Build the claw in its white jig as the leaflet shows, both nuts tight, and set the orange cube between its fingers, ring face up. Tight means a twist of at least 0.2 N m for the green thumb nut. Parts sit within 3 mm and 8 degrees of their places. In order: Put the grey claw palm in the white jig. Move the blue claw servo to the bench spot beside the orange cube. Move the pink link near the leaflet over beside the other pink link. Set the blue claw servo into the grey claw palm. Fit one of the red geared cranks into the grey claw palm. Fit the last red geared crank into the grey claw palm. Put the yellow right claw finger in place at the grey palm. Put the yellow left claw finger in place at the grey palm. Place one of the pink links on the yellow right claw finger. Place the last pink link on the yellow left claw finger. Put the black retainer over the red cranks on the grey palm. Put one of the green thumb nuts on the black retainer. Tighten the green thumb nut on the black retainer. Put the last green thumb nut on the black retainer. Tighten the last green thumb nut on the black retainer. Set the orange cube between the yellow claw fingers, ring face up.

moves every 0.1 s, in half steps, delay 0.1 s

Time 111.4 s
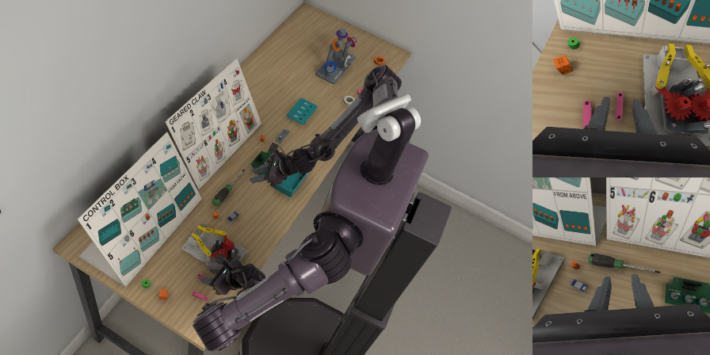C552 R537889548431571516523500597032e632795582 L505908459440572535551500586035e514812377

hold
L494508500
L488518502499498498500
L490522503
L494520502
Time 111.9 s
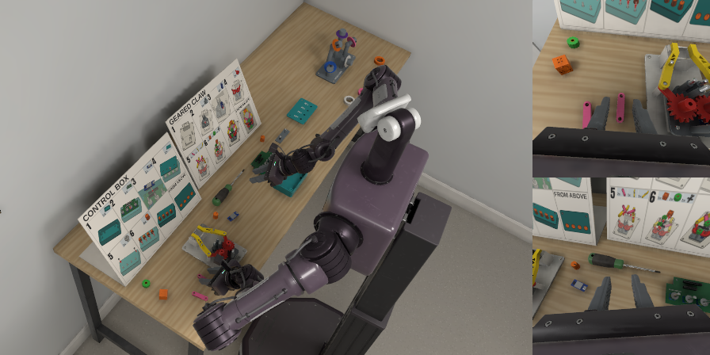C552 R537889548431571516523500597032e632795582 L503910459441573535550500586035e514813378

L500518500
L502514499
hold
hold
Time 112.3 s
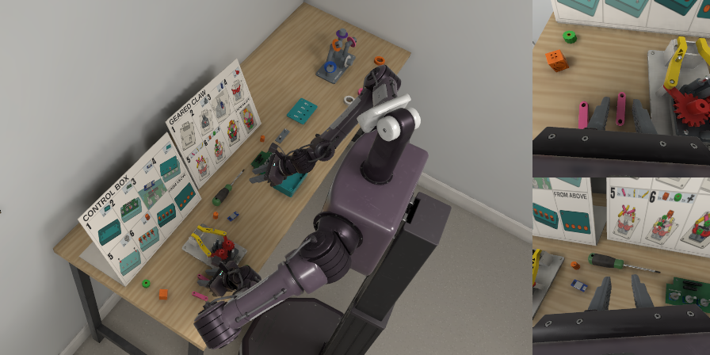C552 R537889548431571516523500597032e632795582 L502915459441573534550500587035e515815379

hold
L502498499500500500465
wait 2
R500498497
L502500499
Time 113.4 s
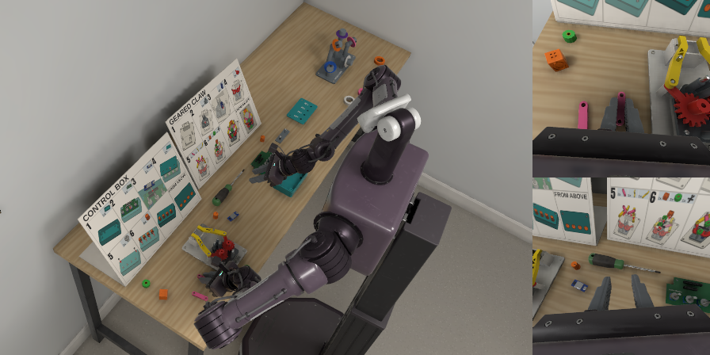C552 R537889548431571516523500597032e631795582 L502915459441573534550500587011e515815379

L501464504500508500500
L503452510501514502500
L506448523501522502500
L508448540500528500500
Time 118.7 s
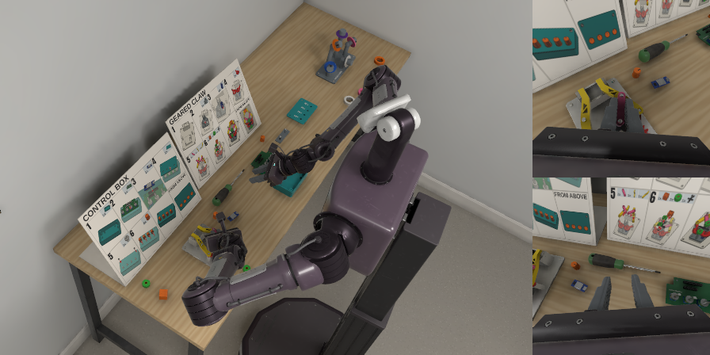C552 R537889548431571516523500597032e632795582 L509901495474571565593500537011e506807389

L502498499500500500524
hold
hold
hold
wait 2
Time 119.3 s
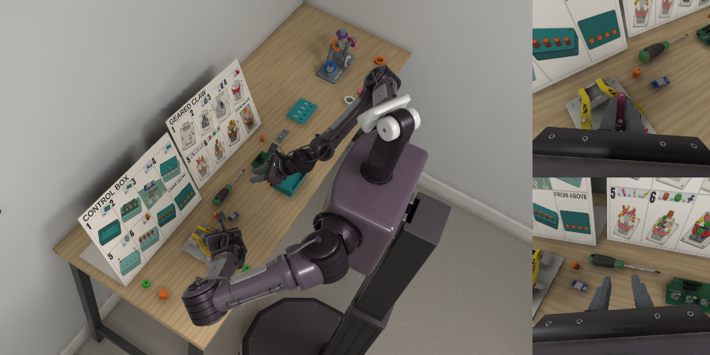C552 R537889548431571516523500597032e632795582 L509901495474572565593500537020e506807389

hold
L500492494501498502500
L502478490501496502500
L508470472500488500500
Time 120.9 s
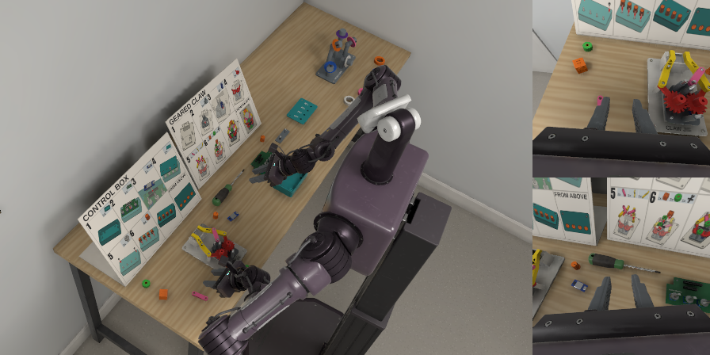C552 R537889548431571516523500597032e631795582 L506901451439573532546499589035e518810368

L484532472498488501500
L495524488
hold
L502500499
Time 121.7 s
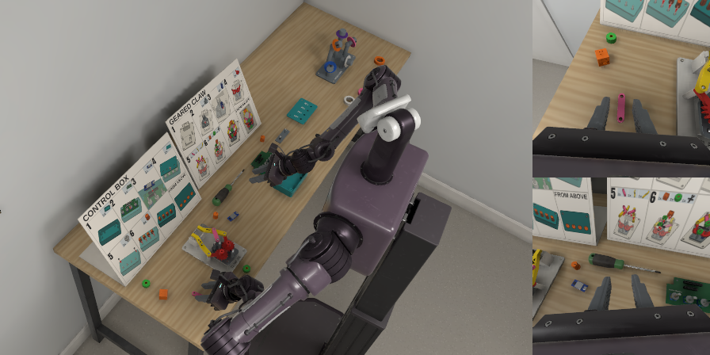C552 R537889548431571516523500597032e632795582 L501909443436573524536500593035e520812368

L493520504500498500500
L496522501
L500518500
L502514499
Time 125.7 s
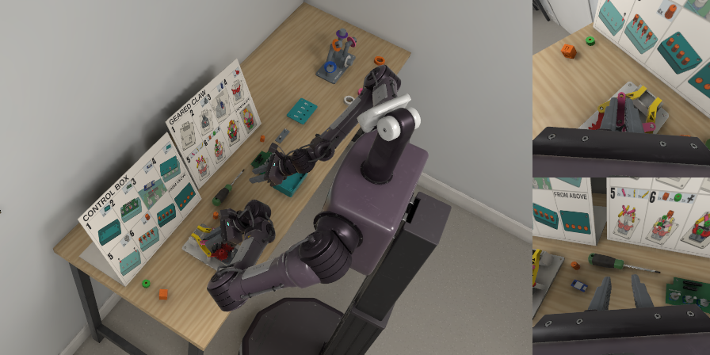C552 R537889548431571516523500597032e632795582 L503899484432573489483499598011e521831410

L500506497
L502506499
L502506499
L502506499
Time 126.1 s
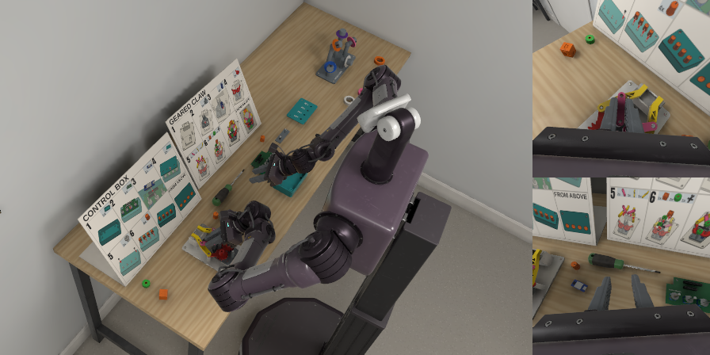C552 R537889548431571516523500597032e632795582 L503900484432573488483499598011e521832410

L500506497
L500506497
L500506497
hold
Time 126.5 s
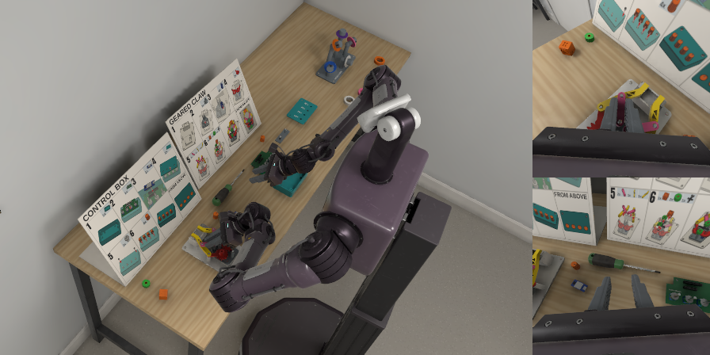C552 R537889548431570516523500597032e632795582 L502902484432573489483499598011e522833410

hold
L500504497498500501500
L502502499
hold
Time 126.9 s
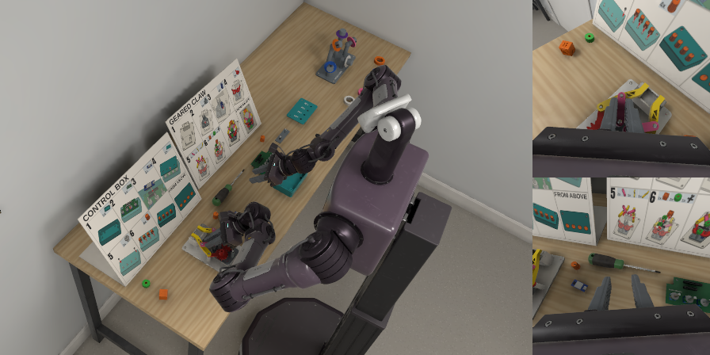C552 R537889548431570516523500597032e631795582 L502902484432572488482500598011e522833411

L500504497501500502500
L500506497
hold
hold
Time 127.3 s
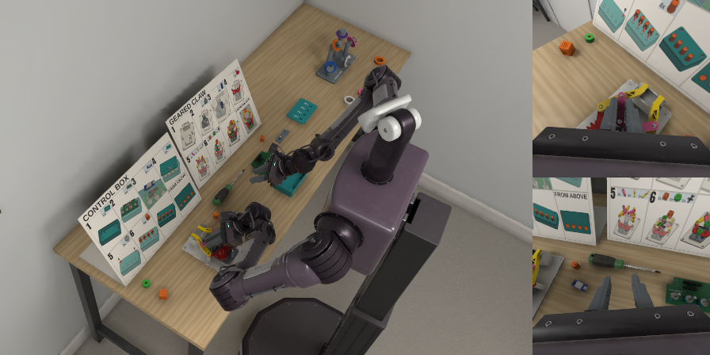C552 R537889548431570516523500597032e631795582 L503902484432572488482499598011e522832411

R503500500502500499491 L500504497500500500526
R513500513502506499500 L500502497
R525500526500512500500 L500500497
R539500540500518500500
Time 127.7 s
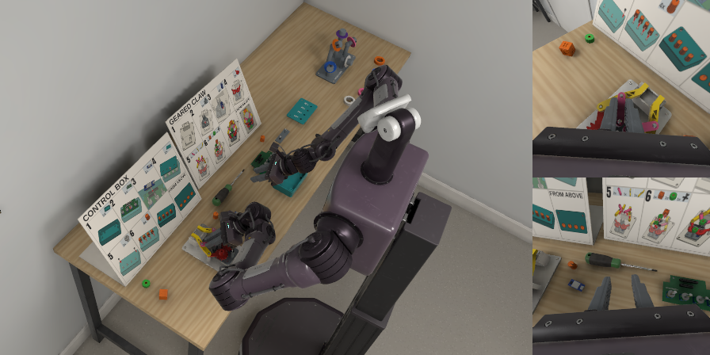C552 R539890550432571518526500597032e632795582 L503902484432572488482500598011e522832411

R550498550500524500500
R556500557501530502500
R559500561501534502500
R559502561500536500500
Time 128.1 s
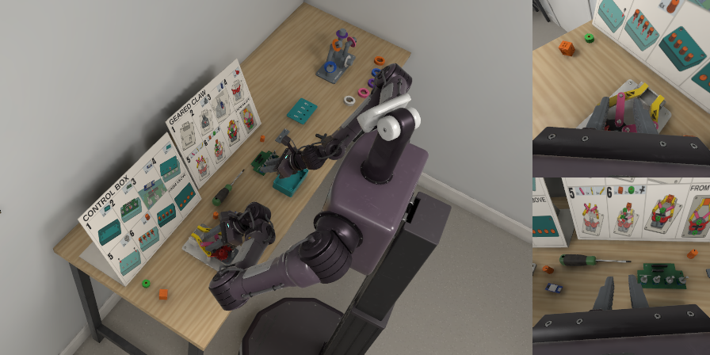C552 R550890562436571531544500590023e639792581 L502902484432572488483500598037e522832411

R554502559500538500500 L500496497
R550502557501536502500 L498484494500502500500
R551500554503536500500 L495472488500506500500
R550500550502536499500 L488466471500512500500
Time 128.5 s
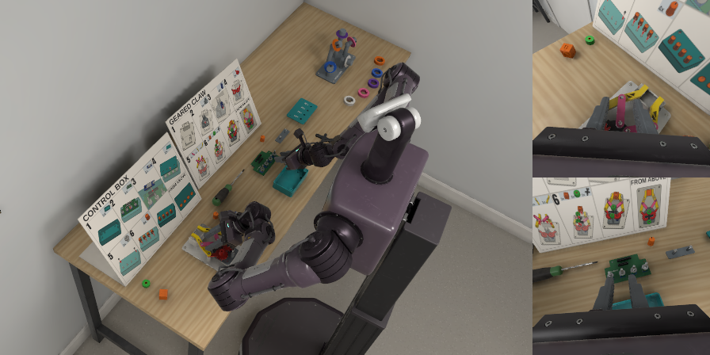C552 R562891576447570548567500574023e645789580 L502899484431572489484500599037e521832410

R547500550500536500500 L479466450499518498500
R548500548500536500500 L471468431499526498500
R548500548502536499500 L466472422500532497500
R548500551502536499500 L465476417500534497500e538476361
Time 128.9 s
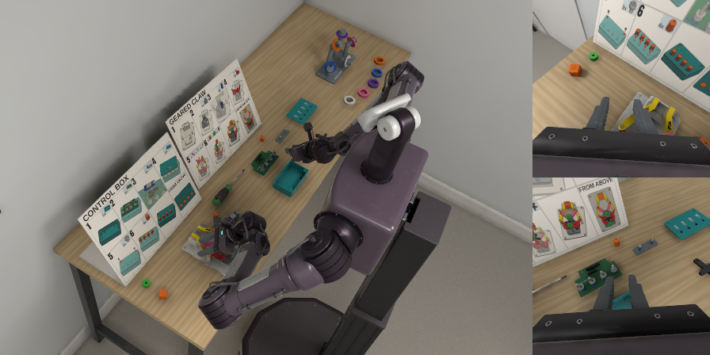C552 R573891587462571560585500553023e647787580 L497892472431573500500500600037e516825395

R550500550500536500500 L463478416502534499500
R548500551501536502500 L462480417501534502500
R548502551500536500500 L461482416500536500500
R548502551500536500500 L464488420500532497500
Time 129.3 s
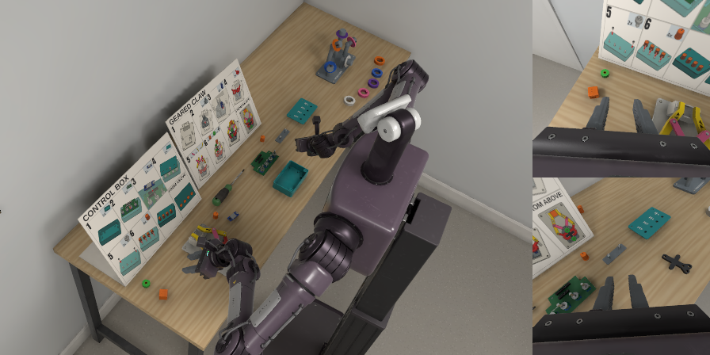C552 R585892600482570569597500525023e650784579 L487887452435573520530500596037e530813358

R549500553500536500500 L469498429500524497500
R552502553500536500500 L475510445500516500500
R555502556500536500500 L483518462500510500500
R556504557500536500500 L493512480
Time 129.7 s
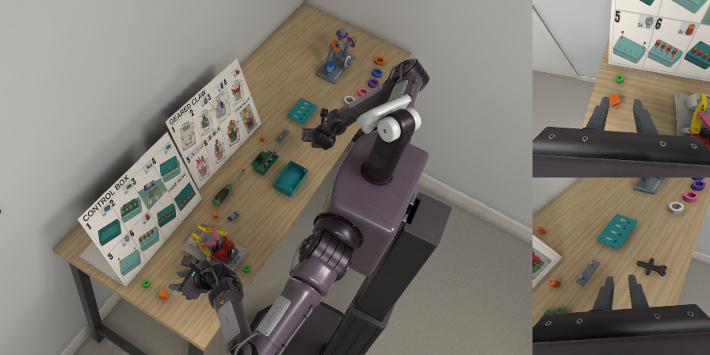C552 R596892612501570572600500498023e649783579 L481889440439574529543500590037e533801349

R557510559499536498500 L501504492
R557522559499536498500
R555534556500534500500e464524507
R544546544500528500500
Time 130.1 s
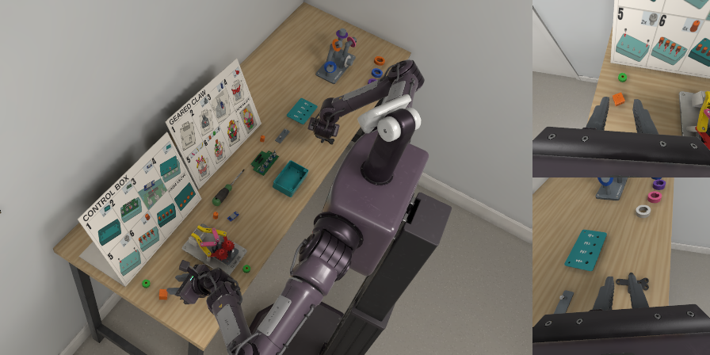C552 R607896624518570569597500474023e647785580 L481889439440574529543500590037e533800349

R527550529502522499500
R517548511502512499500
R507536502
R504518499
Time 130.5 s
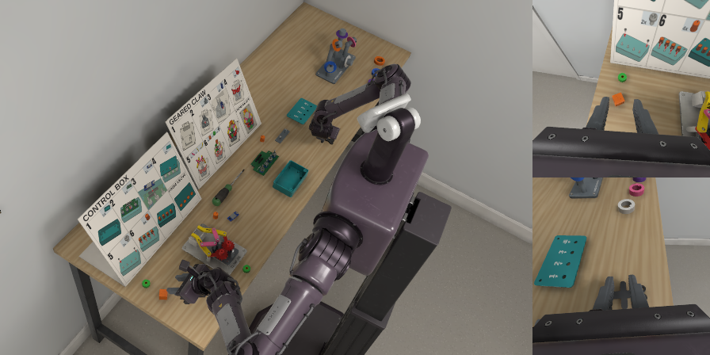C552 R612907630528569566592500462023e638793581 L481890439440574529543500590037e533800349

hold
hold
R499498498
R500500500
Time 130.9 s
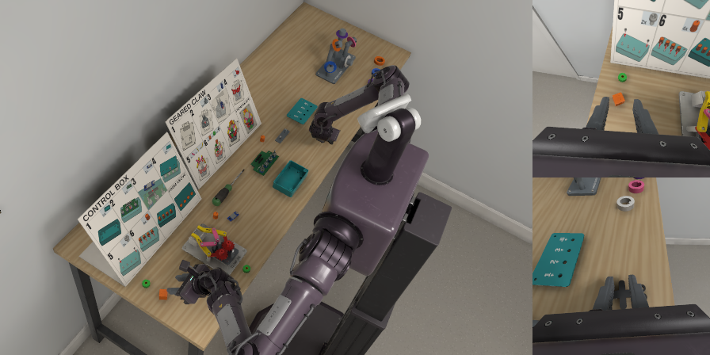C552 R612908630527570566592500462023e638794581 L481889439439574529543500590037e533800349

R501508504498500501500
R502518509
R502522509
R501522504
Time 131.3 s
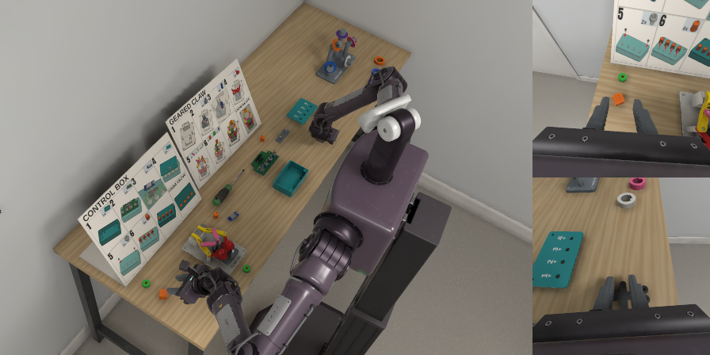C552 R612912632527570566592500462023e636796581 L481889439439574529543500590037e533800349

R503518500
R500514497
hold
hold
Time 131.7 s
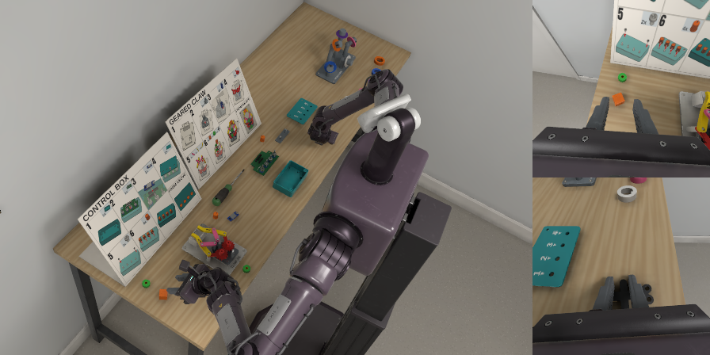C552 R612915632527570566593500462023e634798581 L481889439439574529543500590037e533800349

hold
R502498499
R502498499500500500477
hold
R502498499
hold
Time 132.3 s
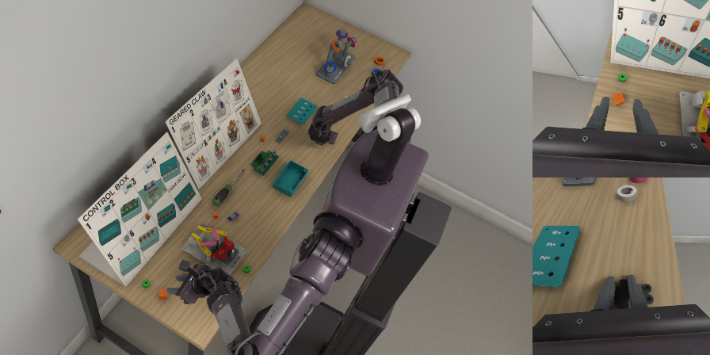C552 R612915632527570566593500462012e634798581 L481890439439574529543500590037e533800349

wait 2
R502496499
R502482499
R502466499500496500500
R500448497500488500500
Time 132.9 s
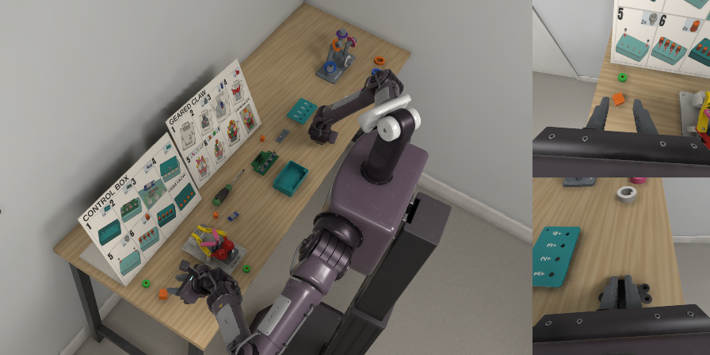C552 R612914632527570566593500462011e635797581 L481890439439574529543500590037e533800349

R500436497501482502500
R502422499501478502500
R502410496500472500500
R493404485500466500500
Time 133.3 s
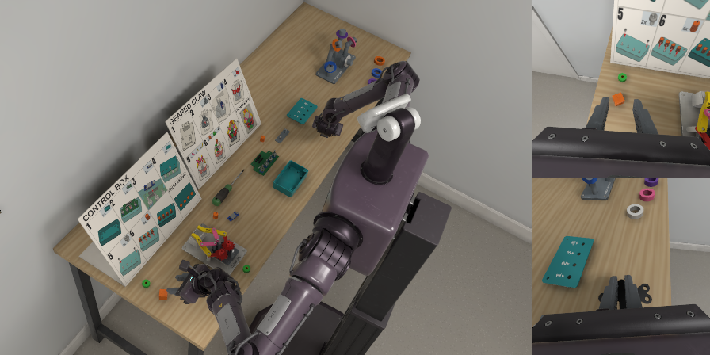C552 R612900632519570569596500474011e646786580 L481890439439574529543500590037e533800349

R483408470500464500500
R469426450501464502500
R459448433501462502500e541466474
R453470425500462500500
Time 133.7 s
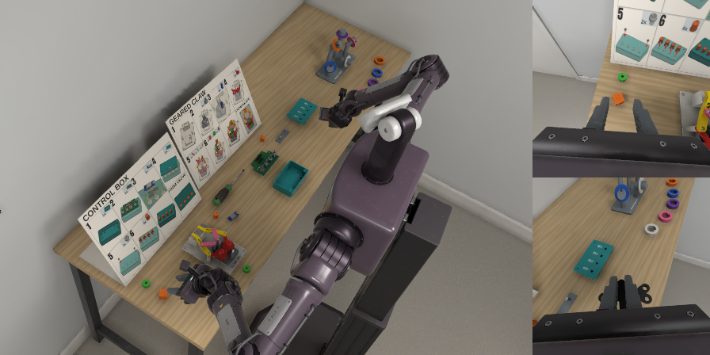C552 R609881625500570571600500500011e662771573 L481889439439574529543500590037e533800349

R453486425500462500500
R454496424500462500500
R455498425501462502500
R457498427501462502500
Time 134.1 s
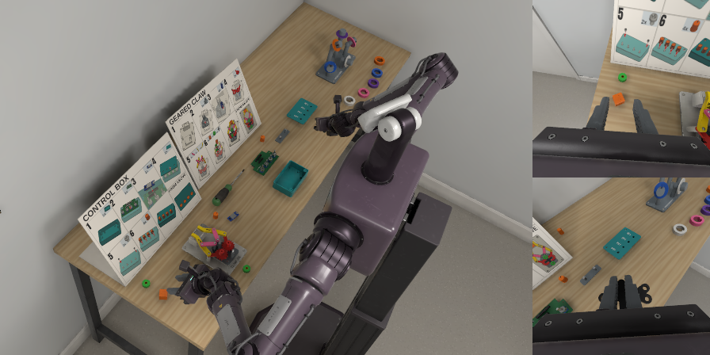C552 R598877609480570568596500528011e665767571 L481890439439574529543500590037e533800349

R458498428500462500500
R458500428500462500500
R459500430500462500500
R459500430500462500500
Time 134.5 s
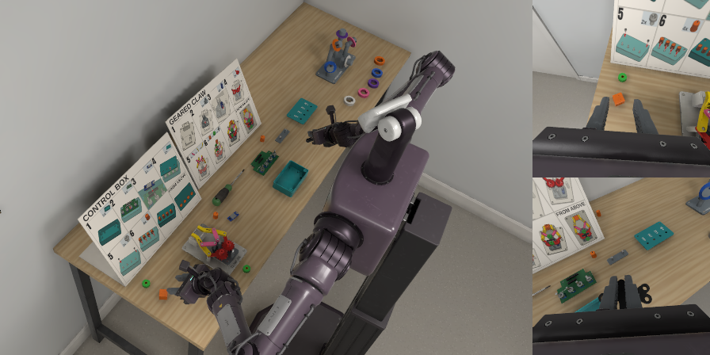C552 R587877592459570558582500557011e662768573 L481890439439574529543500590037e533800349

R458500431500462503500
R459498433500464503500
R461498431500464500500
R461498431500462500500
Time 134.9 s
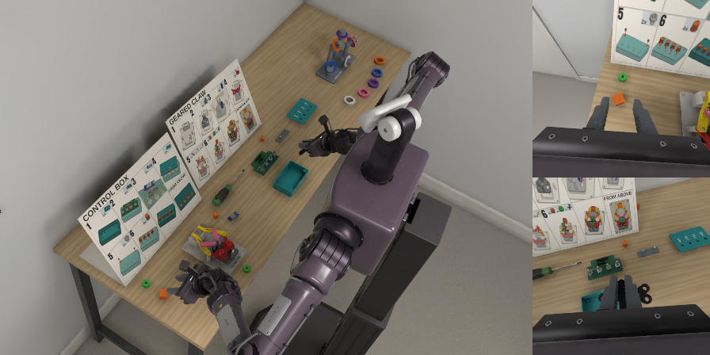C552 R577877577444570545563500578011e659771574 L481890439439574529543500590037e533800349

R462500433500462500500
R461500431500462500500
R461498431500462500500
R461498431500462500500
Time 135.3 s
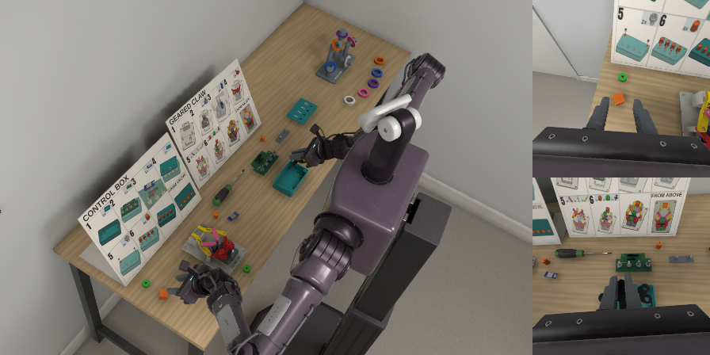C552 R568877562434570527538500593011e657774576 L481890439439574529543500590037e533800349

R462498433500464500500
R460498434500464500500
R462500433500462500500
R461500431500462500500
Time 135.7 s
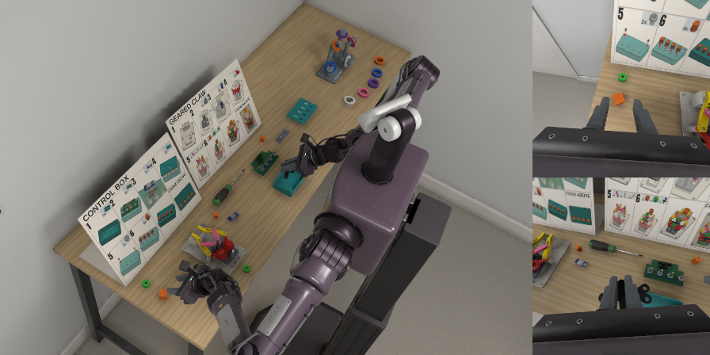C552 R560877549429570511514499599011e655778577 L481890439439574529543500590037e533800349

R459498430499462498500
R459498430499462498500
R459498430498464501500
R458498428500464500500
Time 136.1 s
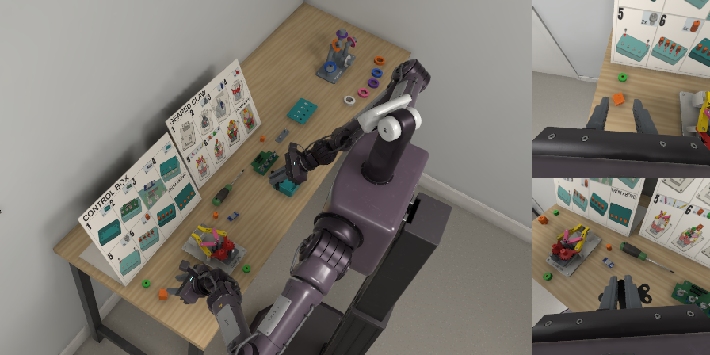C552 R549877532430570487482500598011e648786579 L481890439439574529543500590037e533800349

R460498427500462500500e447536511
R458498425500462500500
R455498425500464500500
R454498421500464500500
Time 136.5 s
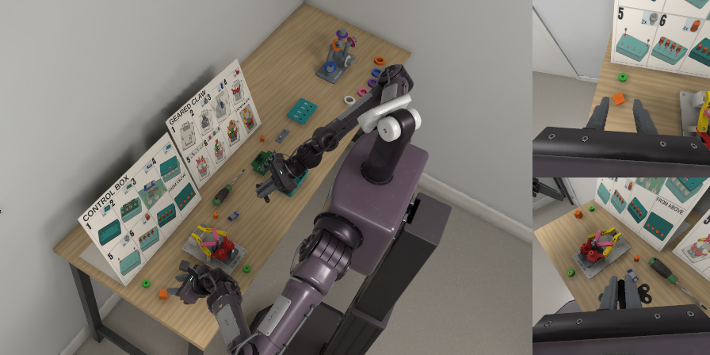C552 R539877516436570468455499589011e635795581 L481890439440574529543500590037e533800349

R453498419500462500500 L502498499
R452498415500462500500
R450500412500464500500e394534482
R450508412500464500500
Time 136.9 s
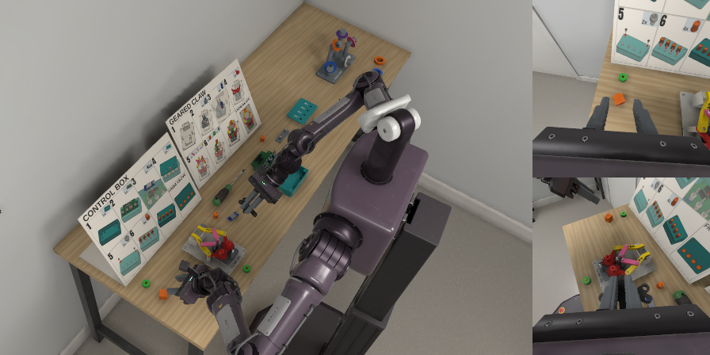C552 R529877501446570453434499575011e620802580 L480889439439574529543500590037e533800349

R449520415500466500500
R458536428500472500500
R469550445500478500500
R483554467500486500500
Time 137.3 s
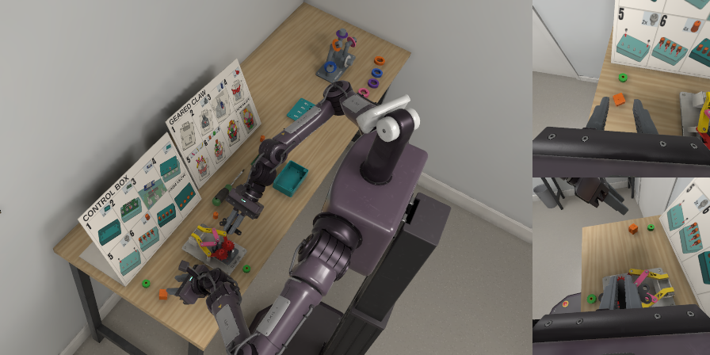C552 R518882482460570441417500556011e598809573 L480890439440574529543500590037e533800349

R494552484
R500542494
R502530499
R503514500
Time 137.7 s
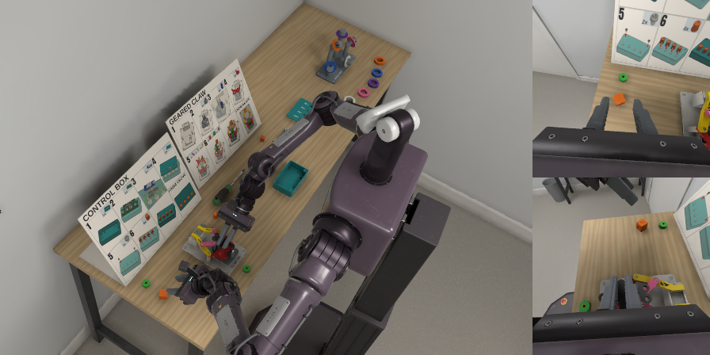C552 R514893477464570439414500551011e591815567 L480890439440574529543500590037e533800349

hold
hold
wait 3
R503498503
R504498505
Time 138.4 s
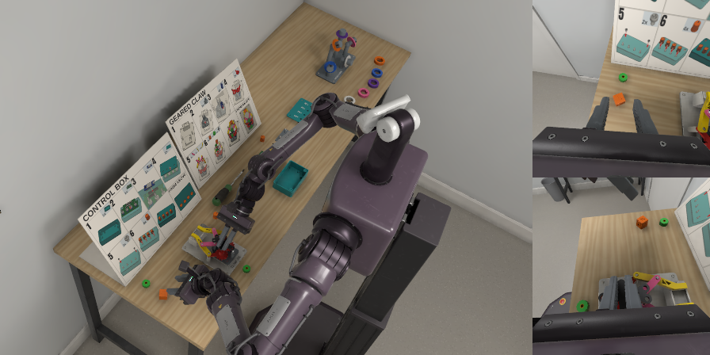C552 R515895477464570439414500551011e591815566 L480890439440574529543500590037e533800349

hold
hold
hold
R503500500
R506502500501502502500
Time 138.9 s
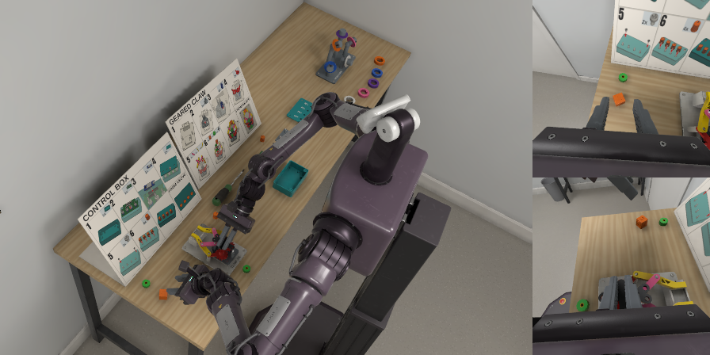C552 R515895478464570439414500551011e592815566 L480890439440574529543500590037e533800349

R507502502501504502500
hold
R503502500
R503506500
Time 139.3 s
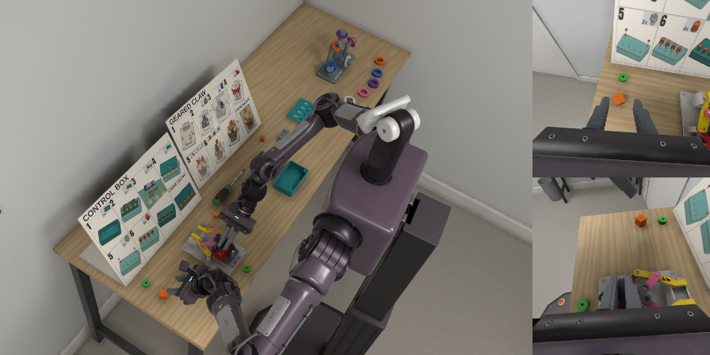C552 R515896478462571440415499552011e592816567 L480889439440574529543500590037e533800349

R503508500
R501506502
R503504500
R503504500
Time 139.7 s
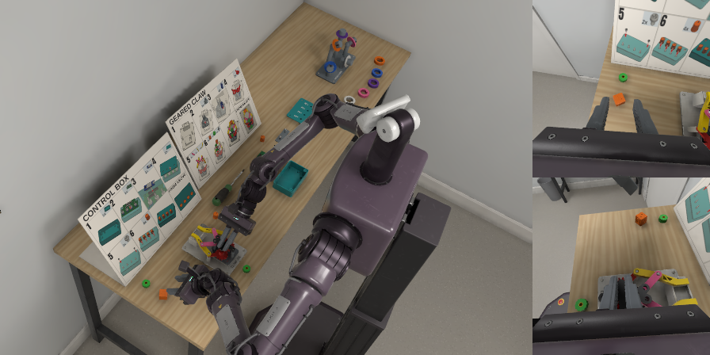C552 R515897478462571440415499552011e592816566 L480890439440574529543500590037e533800349

R503506500
R503506500
R501506502
R503506503
